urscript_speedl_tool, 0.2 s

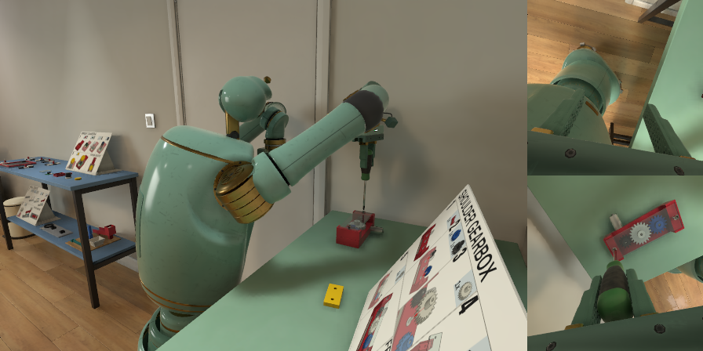R 329 177 928, 0 100 -1, -76 0 -66, 29. L 33 246 941, 0 100 0, 83 0 -56, 75. Base. Camera 399, 0 22 98, 100 2 0

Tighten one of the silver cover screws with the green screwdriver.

speedl(in_tool([0.000, 0.000, 0.040, 0.01, 0.01, -0.44]), a=5) # right
rq_move(208) # right
speedl(in_tool([0.000, 0.000, 0.000, 0.00, 0.00, 0.00]), a=5) # left
rq_move(81) # left
set_base([0.000, 0.000, 0.00])
